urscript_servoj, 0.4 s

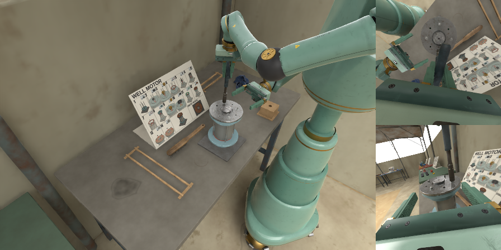R joints -6 11 -30 63 -40 48 -165, 346 -47 235, 67 74 -3, 74 -67 0, 110. L joints 57 3 -74 74 92 -114 21, 428 -23 378, 0 0 -100, 99 14 0, 17. Torso joints 669. Base. Camera 374 871 952, 18 -69 -70, -97 -24 -1
servoj([-0.0977, 0.1954, -0.5150, 1.0911, -0.6921, 0.8424, -2.8845]) # right
rq_move(0) # right
servoj([1.0028, 0.0493, -1.2939, 1.2926, 1.6140, -1.9871, 0.3742]) # left
rq_move(215) # left
set_torso([0.669])
set_base([0.000, 0.000, 0.0000])

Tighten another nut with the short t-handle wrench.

servoj([-0.0969, 0.1954, -0.5151, 1.0902, -0.6920, 0.8425, -2.8839]) # right
servoj([1.0004, 0.0469, -1.2939, 1.2859, 1.6088, -1.9829, 0.3125]) # left
rq_move(254) # left
set_base([0.000, 0.000, 0.0001])
